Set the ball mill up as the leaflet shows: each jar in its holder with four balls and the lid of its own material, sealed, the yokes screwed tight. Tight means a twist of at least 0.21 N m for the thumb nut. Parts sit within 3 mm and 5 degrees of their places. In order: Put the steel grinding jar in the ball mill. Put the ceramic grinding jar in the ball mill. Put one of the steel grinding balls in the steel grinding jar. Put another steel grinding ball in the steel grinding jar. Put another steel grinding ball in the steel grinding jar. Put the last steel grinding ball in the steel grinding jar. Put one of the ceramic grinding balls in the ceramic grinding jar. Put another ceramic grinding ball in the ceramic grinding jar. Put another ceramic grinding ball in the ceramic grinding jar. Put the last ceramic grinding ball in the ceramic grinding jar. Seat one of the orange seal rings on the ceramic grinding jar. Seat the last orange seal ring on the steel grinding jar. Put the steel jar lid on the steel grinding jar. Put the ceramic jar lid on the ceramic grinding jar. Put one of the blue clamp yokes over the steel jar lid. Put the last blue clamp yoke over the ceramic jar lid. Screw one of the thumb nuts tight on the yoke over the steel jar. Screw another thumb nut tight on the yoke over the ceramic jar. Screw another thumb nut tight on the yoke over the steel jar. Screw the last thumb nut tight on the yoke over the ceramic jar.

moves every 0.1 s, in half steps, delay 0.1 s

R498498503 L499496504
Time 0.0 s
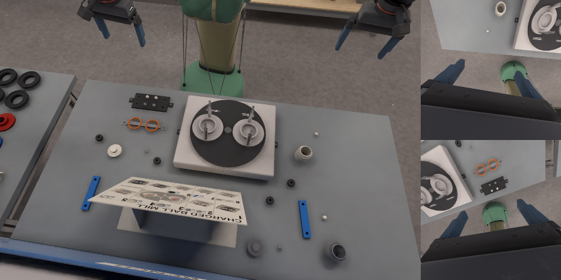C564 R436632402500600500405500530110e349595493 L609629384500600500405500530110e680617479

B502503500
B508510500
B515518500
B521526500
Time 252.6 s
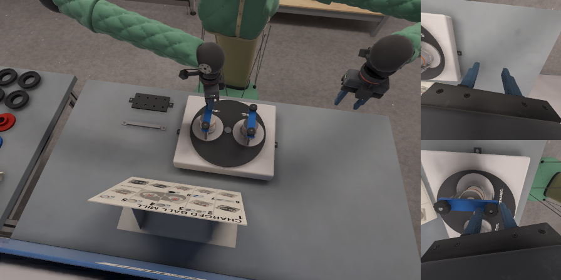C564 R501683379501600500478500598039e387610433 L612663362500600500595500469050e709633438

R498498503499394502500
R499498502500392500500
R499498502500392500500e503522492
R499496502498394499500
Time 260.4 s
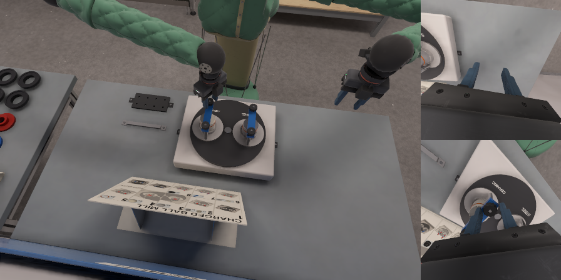C564 R501683379500600500565500576039e389605434 L612663362500600500595500469050e709634438

R499496502500392500500
R499498502500392500500e502526491
R498498503500392500500
R498496503498392499500e502522491
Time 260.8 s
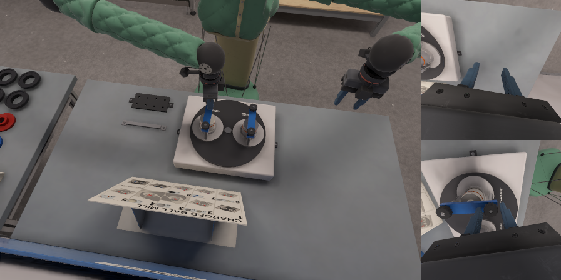C564 R501683379500600500490500600039e388610433 L612663362500600500595500469050e709633438

R498498503498394499500
R499498504500394500500
R500500503500394500500e506524492
R500498500500394500500
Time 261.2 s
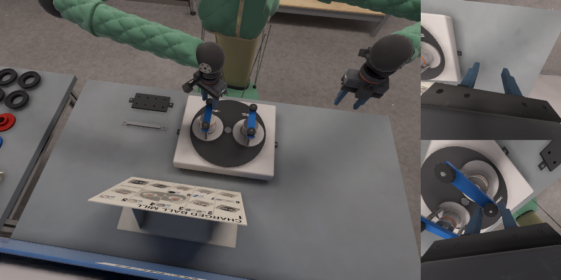C564 R501683380500600500421500561039e387614432 L612663362500600500595500469050e710632438

R499498502500394500500
R498496503500392500500e503518492
R498498503498394499500
R499496504498396499500
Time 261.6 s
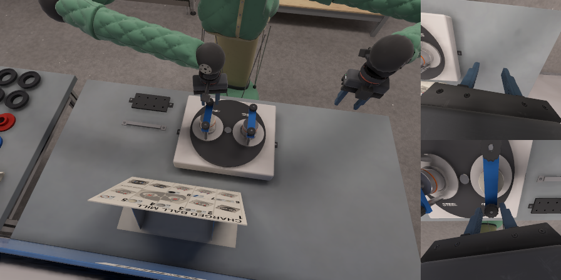C564 R501683379500600500401500485039e386617432 L612663362500600500595500469050e709633438

R499498504499392502500e506516492
R500498503499408502500
R502496501500446500500
R499496502500484500500
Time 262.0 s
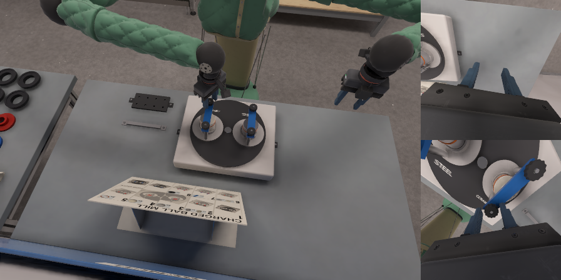C564 R501684380500600500435500424039e386620432 L612663362500600500595500469050e709634438

hold
R498498503
R498498503500500500461
hold
hold
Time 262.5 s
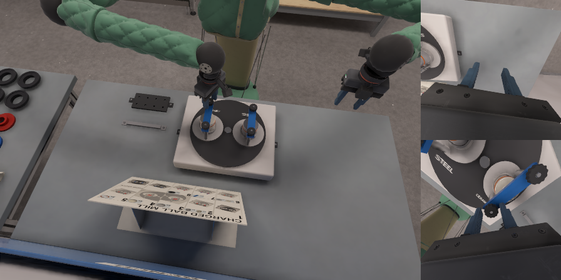C564 R501683380500600500437500422039e386620432 L612663362500600500595500469050e709634438

hold
hold
hold
R500498503500514500500
R500498503500554500500
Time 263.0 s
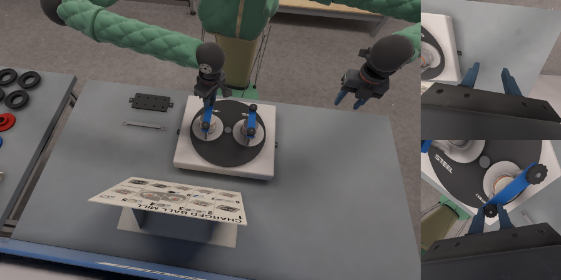C564 R501684379500600500437500422028e386620432 L612663362500600500595500469050e709634438

R500498503500590500500e507490495
R500496503500604500500
R500496503500608500500
R500496503498610499500e508490496
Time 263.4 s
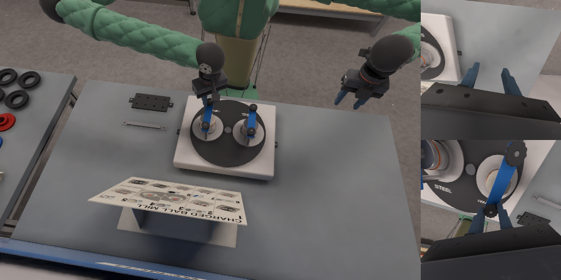C564 R501684379500600500405500468028e386618432 L612663362500600500595500469050e709633438

R500496503498608499500
R502496504500608500500
R502496504501606498500e509488495
R502496504501606498500
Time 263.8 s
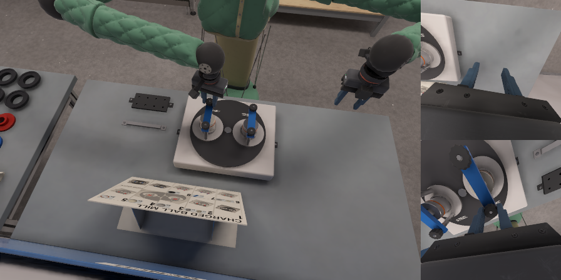C564 R501684379500600500412500548028e387615432 L612663362500600500595500469050e709633438

R500496503500608500500
R500496503500606500500e508488496
R500496503500606500500
R500496503500608500500
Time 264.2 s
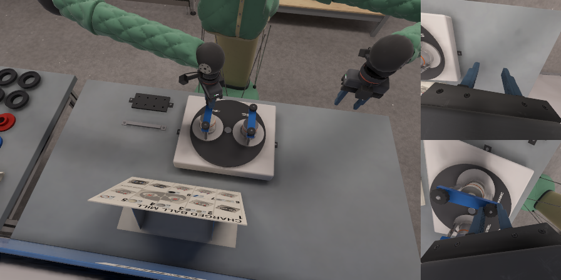C564 R501684380500600500473500596027e387611433 L612663362500600500595500469050e710633438

R500496503500606500500e511484496
R500496503500608500500
R500496503500608500500
R500496503500608500500e512482494
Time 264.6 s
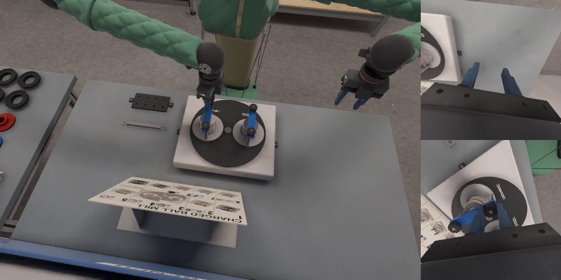C564 R501684379500600500551500586027e388607433 L612663362500600500595500469050e710633438

R500496503500608500500
R500496503500606500500e514480495
R500496503500608500500
R500496503500608500500
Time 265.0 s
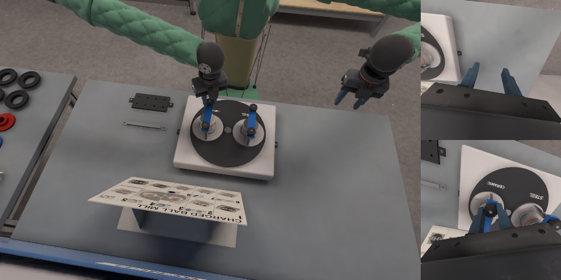C564 R501684379500600500597500523027e389602434 L612663362500600500595500469050e710633438

R500496503500604500500e517478495
R500496503500608500500
R500496503500606500500
R500496503500606500500e518476496
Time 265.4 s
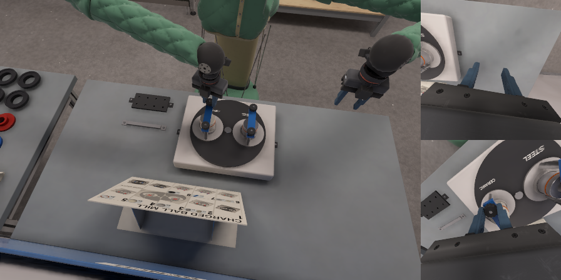C564 R501684379500600500583500445027e391596435 L612663362500600500595500469050e709633438

R500496503501608498500
R500496503501608498500
R500494503500594500500e518476496
R502494501500552500500
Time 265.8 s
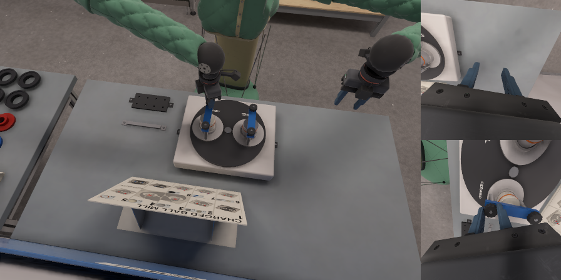C564 R501684380500600500517500401027e394590436 L612663362500600500595500469050e709633438

hold
hold
R499498502500500500500
hold
hold
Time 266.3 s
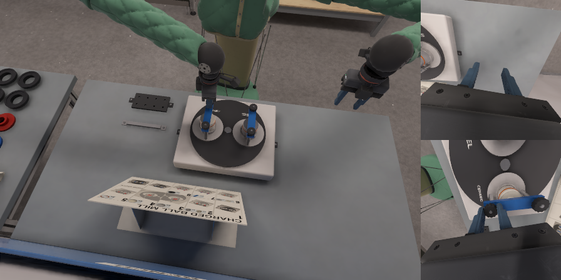C564 R501684380500600500494500400027e395587436 L612663362500600500595500469050e709633438

hold
hold
R500498503500498500512
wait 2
R498496503500500500500
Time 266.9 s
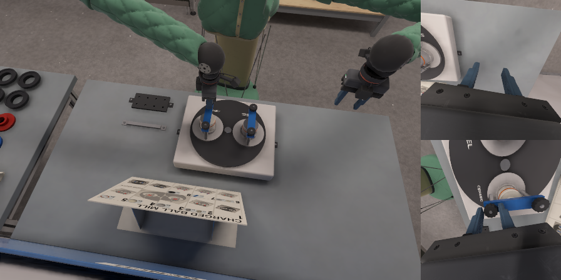C564 R501684380500600500494500400039e395587436 L612663362500600500595500469050e709633438

R498494503500476500500
R500494503500432500500
R500496503500404500500
R499498502498394499500e494538488
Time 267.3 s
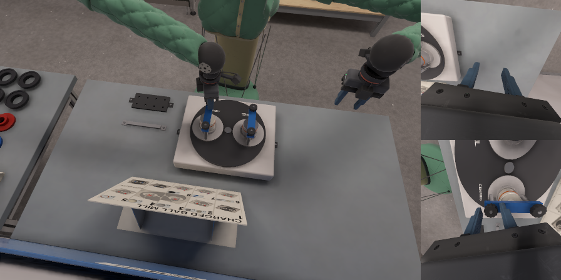C564 R501683380500600500517500401039e394589435 L612663362500600500595500469050e709633438

R499498502500392500500
R500498503500394500500
R500498503500392500500e496536489
R499496502498394499500
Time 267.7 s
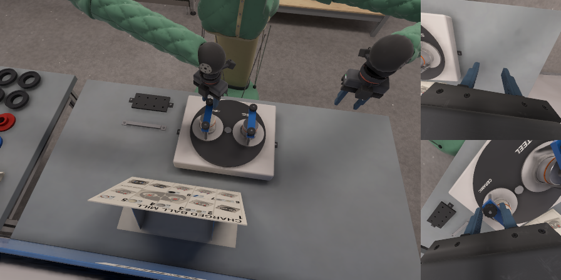C564 R501684379500600500583500444039e391596434 L612663362500600500595500469050e709633438

R498498503500394500500e497530490
R498498503500394500500
R500498503498394499500
R499498502498394499500e500528490
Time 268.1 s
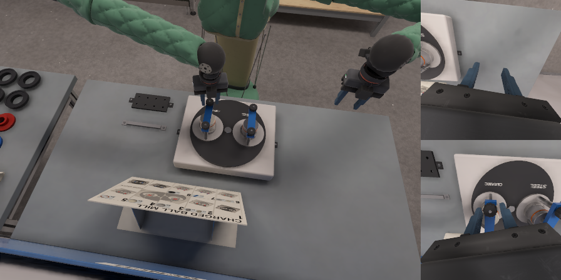C564 R501683379500600500598500521039e390602434 L612663362500600500595500469050e709633438

R499496502500392500500
R499498504500396500500
R499498504500392500500e502528491
R499496502498394499500
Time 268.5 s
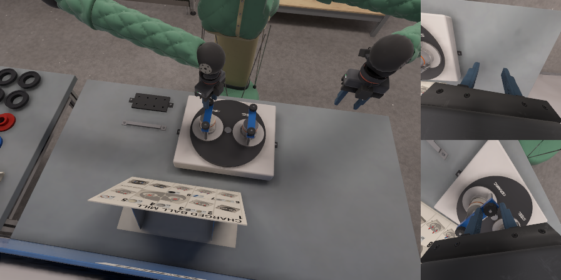C564 R501684380500600500553500585039e388607433 L612663362500600500595500469050e710633438

R499498502500394500500
R498498503500392500500e502524491
R498498503500394500500
R499498504498392499500
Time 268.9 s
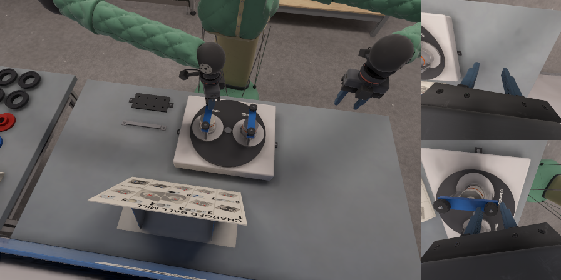C564 R501683379500600500476500597039e387611433 L612663362500600500595500469050e709633438

R500498503498392499500e503522492
R499496502500394500500
R499498502500394500500
R499498502500396500500e503520492
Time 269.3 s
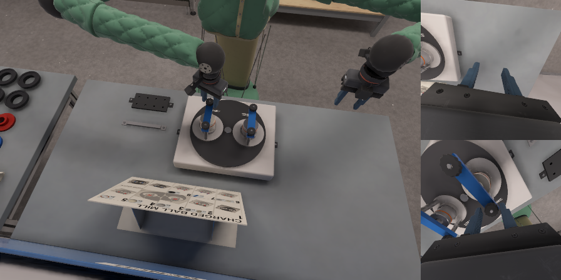C564 R501683379500600500413500549039e387615432 L612663362500600500595500469050e709633438

R498496503499394502500
R499496504497394500500
R499498504500392500500e503520492
R499498502500392500500
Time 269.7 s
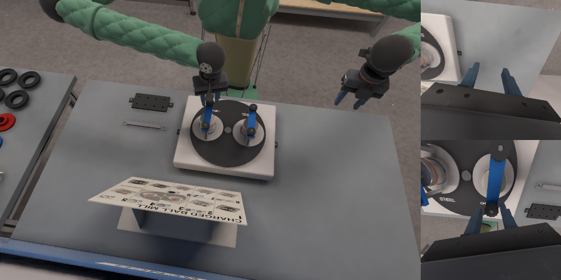C564 R501683380500600500404500472039e386619432 L612663362500600500595500469050e709633438

R499498502500420500500
R499498502500460500500
hold
hold
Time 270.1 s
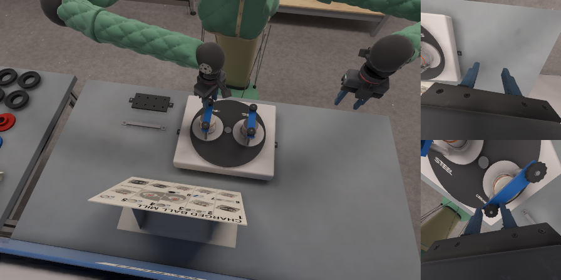C564 R501683379500600500435500424039e386621432 L612663362500600500595500469050e710633438

R499498504
hold
hold
R498498503
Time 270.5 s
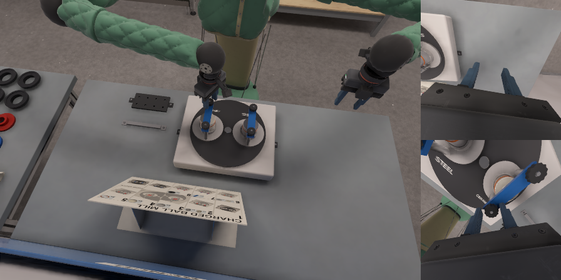C564 R501684380500600500435500424039e386621432 L612663362500600500595500469050e710633438

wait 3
R499498504500500500461
hold
hold
R499496502
hold
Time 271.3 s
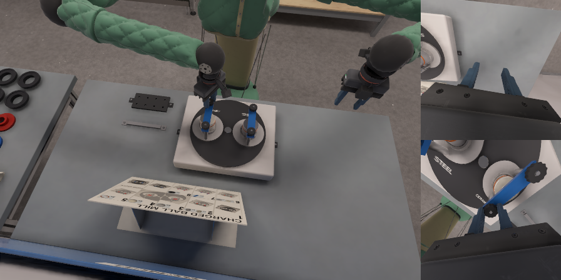C564 R501684379500600500435500424028e386621432 L612663362500600500595500469050e710633438

hold
R499496504500524500500e507496495
R499496504500566500500
R499496504500596500500
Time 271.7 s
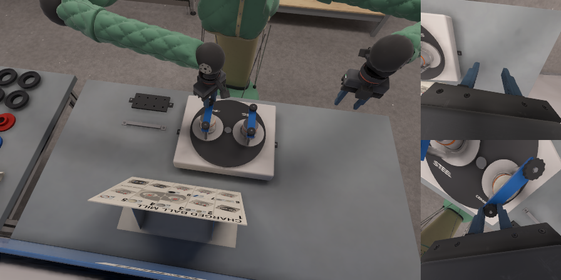C564 R501684379500600500425500434027e386620432 L612663362500600500595500469050e710632438

R500496503500606500500e508490496
R502496504500608500500
R502496504500606500500
R501496506500608500500e508488496
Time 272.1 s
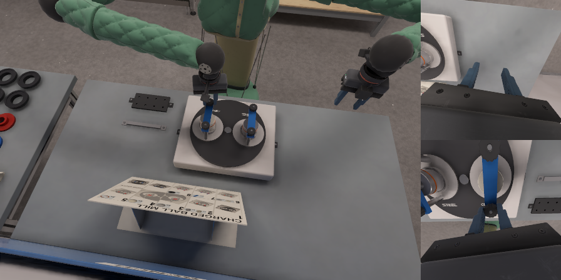C564 R501684379500600500400500505027e386617432 L612663362500600500595500469050e709633438

R501496506500608500500
R502496504500608500500
R502496504500608500500e509488495
R502496504500606500500
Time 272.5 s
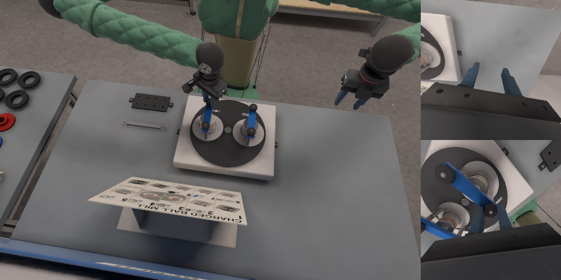C564 R501684379500600500435500576027e387614433 L612663362500600500595500469050e709634438

R502496504500606500500e509486495
R502496504500606500500
R502496504500608500500e509484495
R502496504501606498500
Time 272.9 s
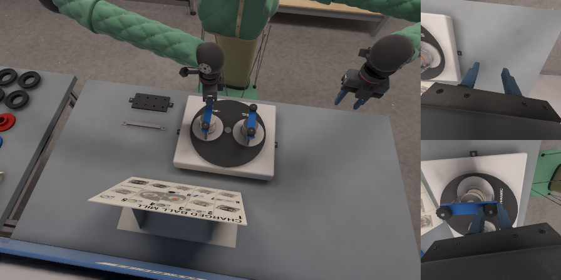C564 R501684380500600500509500600027e387610433 L612663362500600500595500469050e709633438

R502496504501606498500
R502496504501606498500e511484496
R502496504501606498500
R502496504501608498500
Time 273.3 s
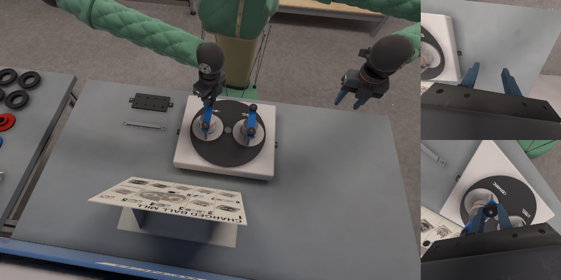C564 R501684380500600500578500563027e388606433 L612663362500600500595500469050e710633438

R500496503501608498500e514482495
R500494503500588500500
R500494503500558500500
R500494503500534500500
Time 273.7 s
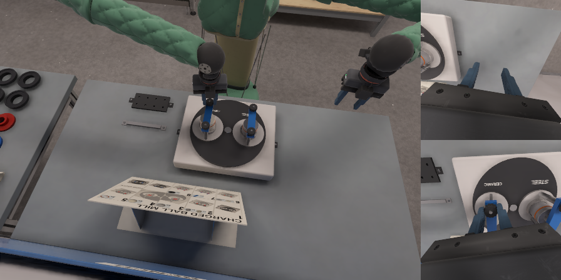C564 R501684380500600500600500498027e390600434 L612663362500600500595500469050e710633438

R500494503500528500500
R500494503501526498500
R500494503500526497500
R500494503498526499500
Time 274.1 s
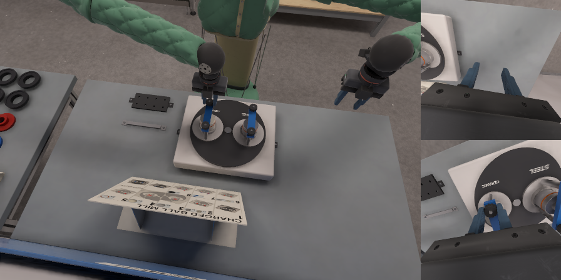C564 R501684380500600500597500476027e390599434 L612663362500600500595500469050e710633438

R500494503500528500500
R500494503500526500500
R500494503500526500500
R500494503500528500500
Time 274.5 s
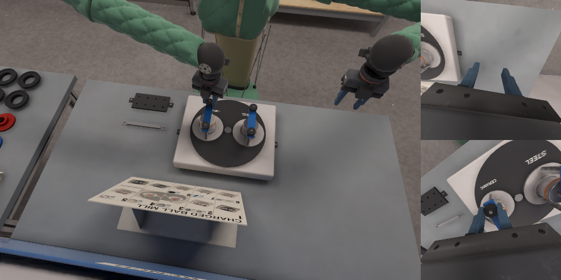C564 R501684380500600500591500458027e391598434 L612663362500600500595500469050e710633438

R500494503498528499500
R500494503498526499500e509496495
R500494503500528500500
R500494503500524500500
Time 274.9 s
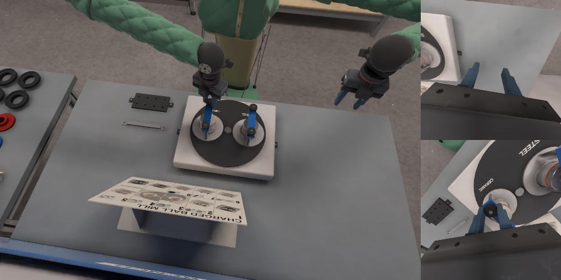C564 R501684380500600500580500440027e391597434 L612663362500600500595500469050e710633438

R500494503500516500500
R500494503500512500500
R500494503498510499500
R500494503498510499500
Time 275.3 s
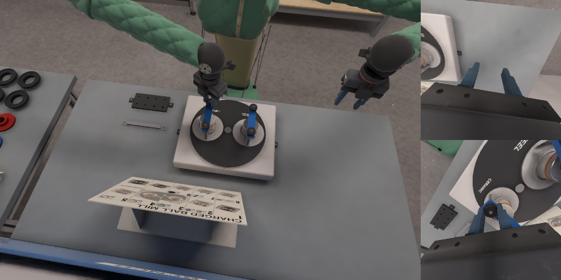C564 R501684380500600500573500432027e392596434 L612663362500600500595500469050e710633438

R498498503500500500500
hold
R500498503500496500500
hold
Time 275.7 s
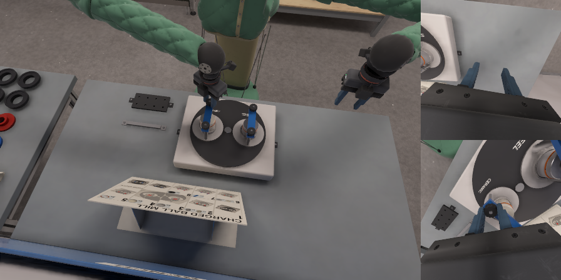C564 R501684380500600500572500430027e392595435 L612663362500600500595500469050e710633438

hold
R498498503500498500523
hold
hold
hold
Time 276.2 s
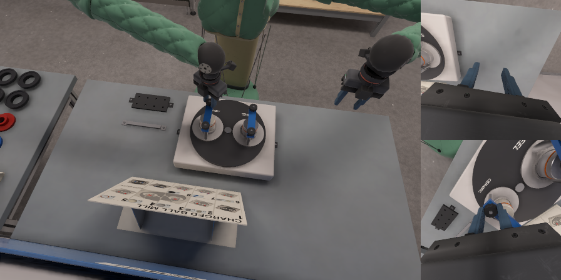C564 R501684380500600500572500431037e391596435 L612663362500600500595500469050e710633438

R499494502
R495476503
R488454506
R460444509
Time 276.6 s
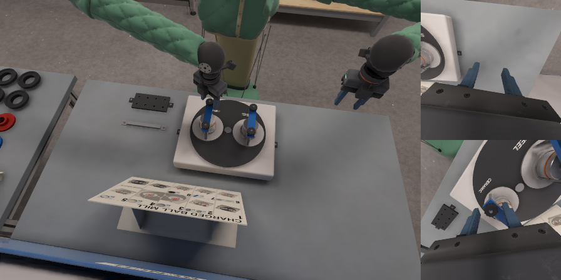C564 R500682380500600500572500431050e391595435 L612663362500600500595500469050e709633438

R430446514
R411452517
R408458517e446496559
R406460516e446496562
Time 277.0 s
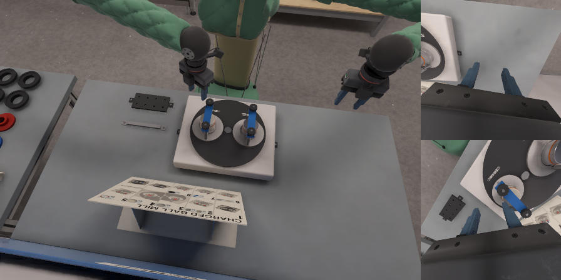C564 R488671382500600500573500431050e381592446 L612663362500600500595500469050e709633438

R409460515e450502560
R412464515e452506559
R419472516e459510552
R437488512e472512536
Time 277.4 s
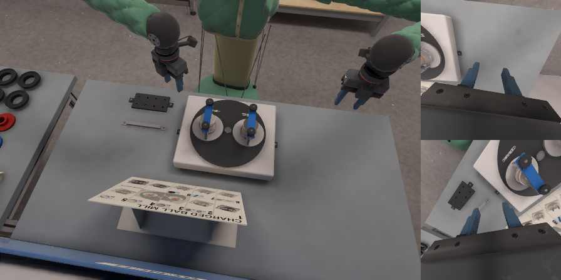C564 R468663385500600500573500431050e368591461 L612663362500600500595500469050e710633438

R461506508e485514513
R485510503e497510498
R496504502500500500500
hold
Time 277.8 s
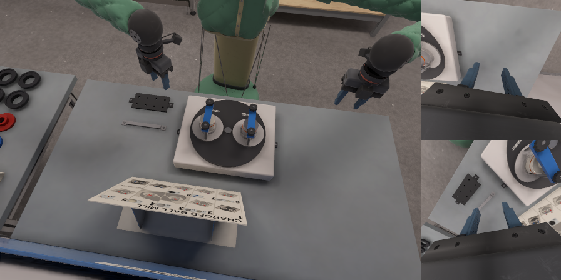C564 R459663386500600500573500431050e363593468 L612663362500600500595500469050e710633438

R498494503
hold
hold
hold
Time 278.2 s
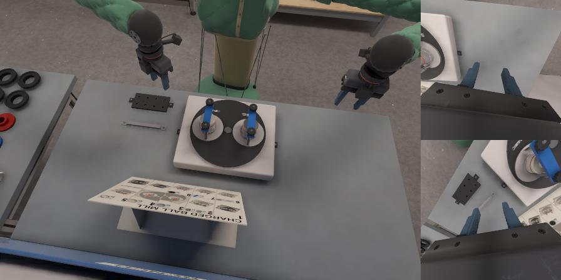C564 R459663386500600500573500431050e363593468 L612663362500600500595500469050e710633438

hold
hold
hold
hold
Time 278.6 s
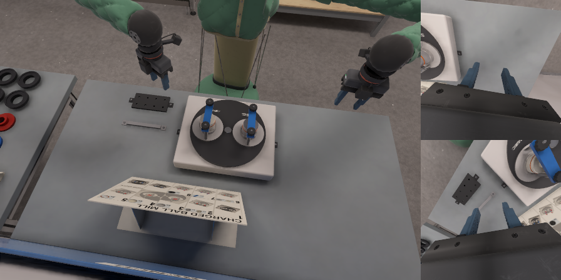C564 R459663386500600500573500431050e363593468 L612663362500600500595500469050e709633438

hold
hold
hold
hold
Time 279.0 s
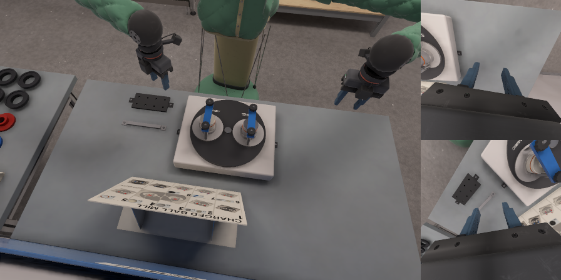C564 R459663386500600500573500431050e363593468 L612663362500600500595500469050e710633438

done
